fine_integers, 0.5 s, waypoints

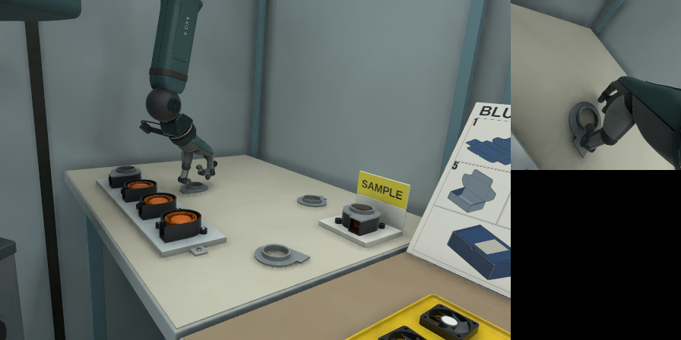R 459 -133 15, 2 -1 -100, 94 -35 2, 32, tips 15 14 108, 15 80 110, 6 43 74. Base. Camera -354 -562 286, 92 31 -24, 33 -94 5
45900,-13256,1547,25633,17859,151,3247,1545,1404,10844,1534,7996,10960,632,4306,7434,0,0,0

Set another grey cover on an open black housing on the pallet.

44915,-12859,835,25632,17861,153,3495,1545,1203,11044,1534,8096,11160,634,4308,7448,0,-3,1
